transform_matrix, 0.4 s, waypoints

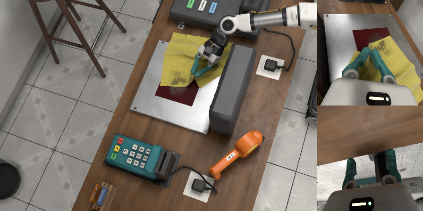R 399 46 54, 0 0 -100, 0 -100 0, 72. L 690 501 57, 37 77 -52, 90 -43 -1, 1. Camera 437 1037 1256, 26 -29 -92, -92 -36 -14
right matrix: 1.000 0.000 -0.002 0.399 0.000 -1.000 -0.002 0.046 -0.002 0.002 -1.000 0.054; gripper: 0.072
left matrix: 0.231 0.901 0.367 0.690 0.462 -0.434 0.774 0.501 0.856 -0.010 -0.516 0.057; gripper: 0.001

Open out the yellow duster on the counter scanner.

right matrix: 1.000 0.000 -0.001 0.399 0.000 -1.000 -0.001 0.046 -0.001 0.001 -1.000 0.053
left matrix: 0.389 0.742 0.546 0.723 0.423 -0.671 0.610 0.466 0.819 -0.006 -0.574 0.077; gripper: 0.000
